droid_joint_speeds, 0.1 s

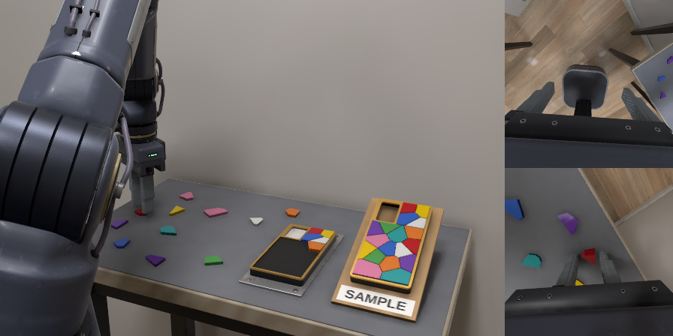R joints 13 44 -9 85 -17 46 -111, 512 -367 21, 0 0 -100, 97 23 0, 34. L joints -39 35 -5 83 -14 75 39, 446 -7 251, 0 0 -100, 0 -100 0, 110. Torso joints 505. Base. Camera -485 -191 437, 88 -35 -33, -37 -93 0

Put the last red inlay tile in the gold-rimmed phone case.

[0.02, 0.03, 0.00, 0.01, -0.01, -0.04, 0.00, 0.69, 0.00, 0.00, 0.00, 0.00, 0.00, 0.00, 0.00, 0.00, 0.000, 0.000, 0.000, 0.00]
